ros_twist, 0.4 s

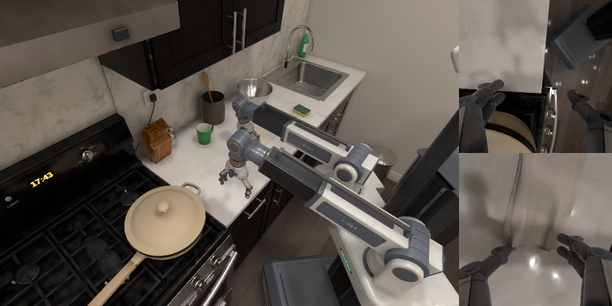R 376 -570 31, -22 8 -97, -82 52 23, 69, tips 0 -44 145, 12 42 146, -12 42 147. L 502 -175 156, 1 -2 -100, -71 70 -2, 100, tips 0 59 145, 12 -58 147, -12 -58 147. Camera 610 447 952, -9 -71 -69, -99 11 2

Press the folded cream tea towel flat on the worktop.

right_twist: {linear: {x: -0.002, y: 0.003, z: -0.005}, angular: {x: 0.00, y: 0.00, z: 0.00}}
right_gripper: {position: 0.069}
right_thumb: {thumb_x: 0.000, thumb_y: 0.000, thumb_z: 0.000}
right_index: {index_x: 0.000, index_y: 0.000, index_z: 0.000}
right_middle: {middle_x: 0.000, middle_y: 0.000, middle_z: 0.000}
left_twist: {linear: {x: 0.000, y: 0.000, z: 0.000}, angular: {x: 0.00, y: 0.00, z: 0.00}}
left_gripper: {position: 0.101}
left_thumb: {thumb_x: 0.000, thumb_y: 0.000, thumb_z: 0.000}
left_index: {index_x: 0.000, index_y: 0.000, index_z: 0.000}
left_middle: {middle_x: 0.000, middle_y: 0.000, middle_z: 0.000}
